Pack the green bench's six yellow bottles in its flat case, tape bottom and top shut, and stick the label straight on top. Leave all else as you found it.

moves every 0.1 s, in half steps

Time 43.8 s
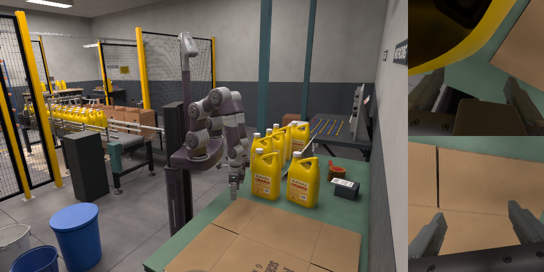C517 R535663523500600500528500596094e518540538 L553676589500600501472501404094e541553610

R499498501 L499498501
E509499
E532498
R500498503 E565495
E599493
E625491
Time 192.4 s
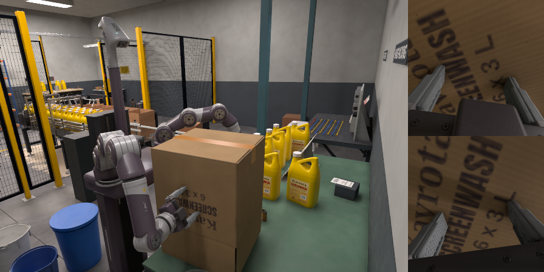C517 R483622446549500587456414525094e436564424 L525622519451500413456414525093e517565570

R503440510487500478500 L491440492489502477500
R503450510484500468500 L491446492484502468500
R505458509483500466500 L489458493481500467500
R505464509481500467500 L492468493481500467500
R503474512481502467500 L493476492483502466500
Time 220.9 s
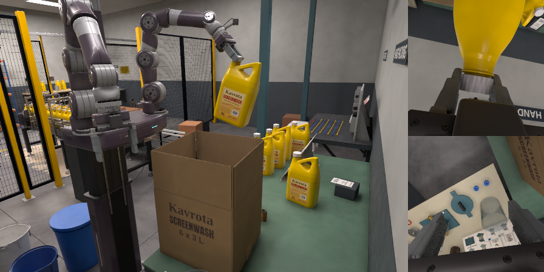C517 R434566416508599489579500561094e399458460 L540500530555577467551500586044e439454557

L490482503
hold
B499498500
B499496500
B499494500
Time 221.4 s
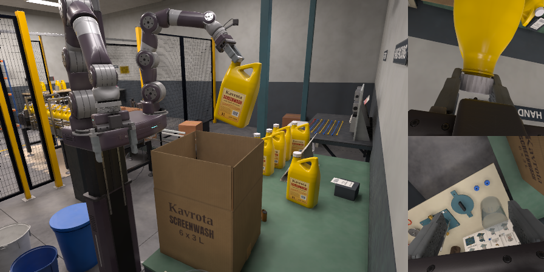C517 R434566415508599489579500561094e399458459 L540501530555577467551500586044e438454556

B499493500
B498492500
B498491500
B498490500
L490480503 B498490500
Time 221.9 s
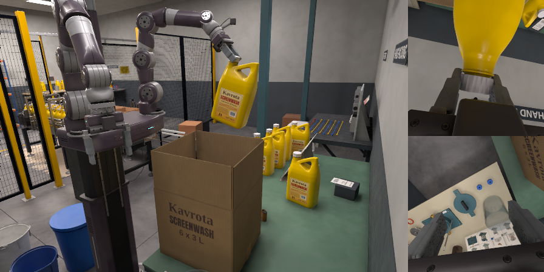C517 R431566412508599489579500561094e396458455 L537500526555577467551500586044e435454553

B498490500
B498490500
B498490500
B498491500
B498492500
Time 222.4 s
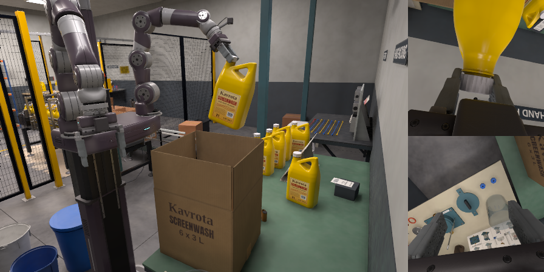C517 R427566408508599489579500561094e392458452 L533500522555577467551500586044e431454549

B498493500
B499494500
B500496500
B500497500
hold
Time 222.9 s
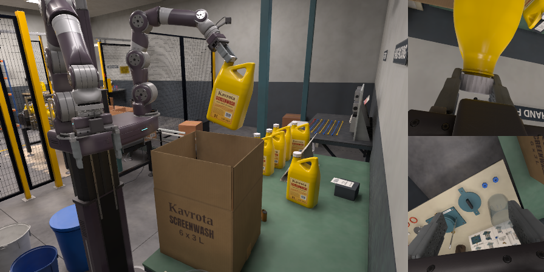C517 R425566405508599489579500561094e391458449 L531500520555577467551500586044e430454547

B499499500
B499498500
B499496500
B499494500
B499493500
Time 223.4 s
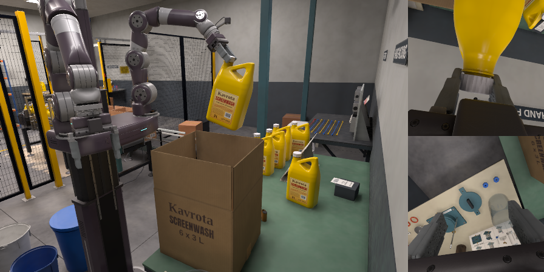C517 R424566405508599489579500561094e389458448 L530500520555577467551500586044e428454545

B498491500
B498490500
B498490500
B498490500
B498490500
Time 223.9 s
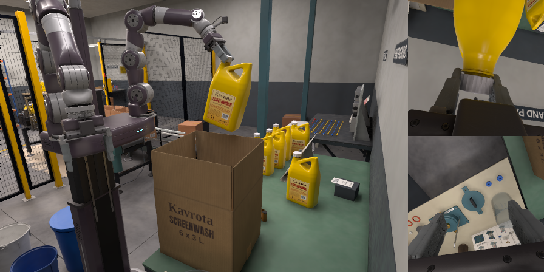C517 R421566401508599489579500561094e386458444 L527500515555577467551500586044e425454542

B498490500
B498490500
B498491500
B499492500
B499493500
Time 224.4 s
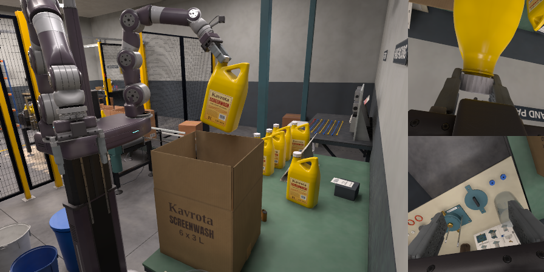C517 R418566397508599489579500561094e383458441 L524500511555577467551500586044e422454538

B499495500
B499497500
hold
B500499500
B500498500
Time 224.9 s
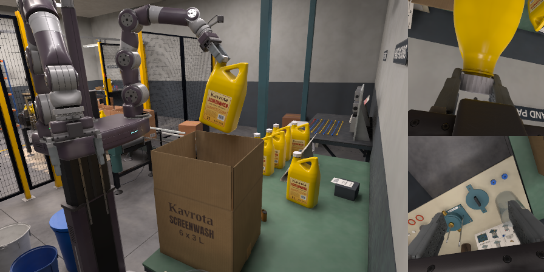C517 R416566396508599489579500561094e382458439 L523500510555577467551500586044e421454537

B499497500
B499495500
B499494500
B498492500
B498491500
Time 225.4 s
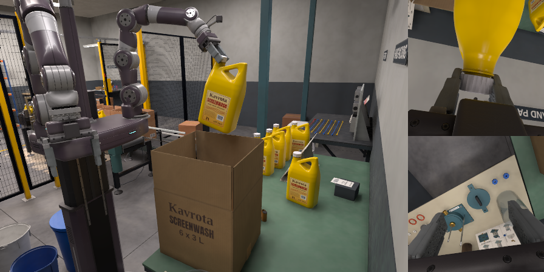C517 R415566394508599489579500561094e380458437 L521500508555577467551500586044e419454535

B498490500
B498490500
B498490500
B498490500
B498490500
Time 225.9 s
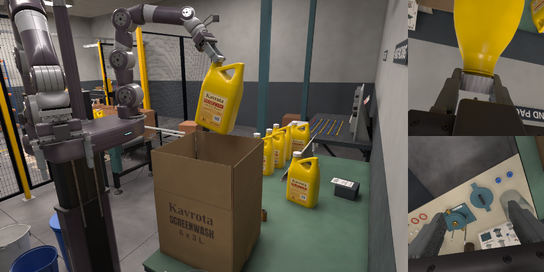C517 R411566390508599489579500561094e376458433 L517500504555577467551500586044e415454531

B498491500
B498492500
B498492500
B499493500
B499495500
